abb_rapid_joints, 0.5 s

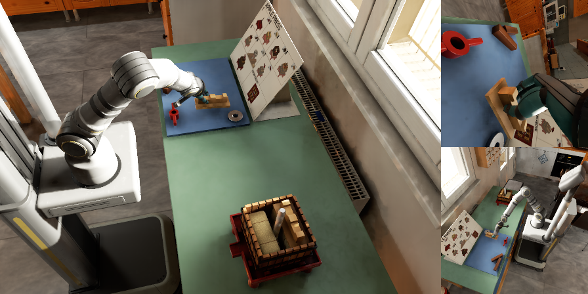R joints 16 38 49 118 11 -2 -91, 451 266 85, 44 -2 -90, 4 100 0, 15, tips 13 26 104, 17 53 105, 4 54 105. Torso joints 536. Base. Camera 289 -677 987, 14 61 -78, 98 -22 1
MoveAbsJ [16.3,38.2,48.8,117.9,10.5,-1.5,-91.0], vmax, fine, tool0;
g_MoveTo 14.8;
Set_thumb [12.9,26.3,103.8];
Set_index [17.3,53.4,104.7];
Set_middle [3.6,53.9,105.1];
Set_torso [535.9];
Set_base [0.0,0.0,0.0];

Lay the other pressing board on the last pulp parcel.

MoveAbsJ [17.5,34.2,49.4,119.9,12.5,-1.8,-88.9], vmax, fine, tool0;
g_MoveTo 0.4;
Set_thumb [14.9,44.4,97.5];
Set_index [16.9,41.0,100.5];
Set_middle [3.8,47.5,102.7];
Set_base [0.0,-0.1,0.0];
